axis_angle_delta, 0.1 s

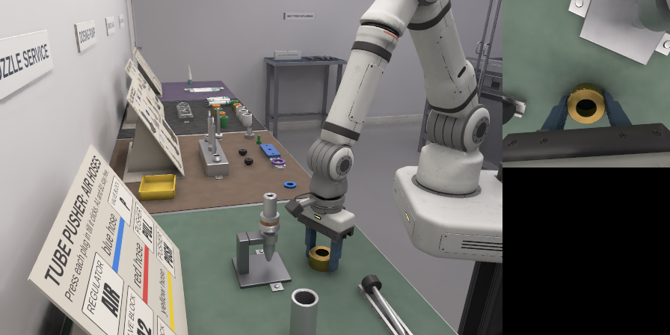R 378 282 17, 0 0 -100, 74 -67 0, 53. Base. Camera 425 1010 508, 13 -92 -37, -99 -14 0

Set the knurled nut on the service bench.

position: 0.0 0.0 -0.1; rotation: -0.16 0.34 0.93 0.1; gripper: 7.8
